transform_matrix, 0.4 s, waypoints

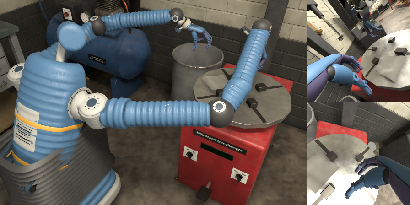R 755 -703 847, -30 34 -89, 69 -57 -45, 60, tips 15 4 143, 23 79 142, 7 79 142, -9 32 70. L 843 -402 850, 4 -27 -96, -43 87 -26, 61, tips 15 -3 143, 24 -79 142, 6 -80 142, -9 -31 70. Camera -512 -952 1584, 66 43 -62, 54 -84 -1
right matrix: 0.663 0.686 -0.299 0.755 0.746 -0.570 0.345 -0.703 0.067 -0.451 -0.890 0.847; gripper: 0.060; thumb: 0.015 0.004 0.143; index: 0.023 0.079 0.142; middle: 0.007 0.079 0.142; ring: -0.009 0.032 0.070
left matrix: -0.904 -0.426 0.042 0.843 -0.421 0.866 -0.271 -0.402 0.079 -0.262 -0.962 0.850; gripper: 0.061; thumb: 0.015 -0.003 0.143; index: 0.024 -0.079 0.142; middle: 0.006 -0.080 0.142; ring: -0.009 -0.031 0.070

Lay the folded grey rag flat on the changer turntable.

right matrix: 0.623 0.735 -0.267 0.722 0.779 -0.553 0.297 -0.718 0.070 -0.393 -0.917 0.889; gripper: 0.092; thumb: 0.015 -0.013 0.143; index: 0.023 0.097 0.142; middle: 0.007 0.097 0.142
left matrix: -0.904 -0.425 0.037 0.823 -0.419 0.867 -0.269 -0.344 0.082 -0.259 -0.962 0.885; gripper: 0.094; thumb: 0.015 0.014 0.142; index: 0.024 -0.097 0.142; middle: 0.006 -0.098 0.142
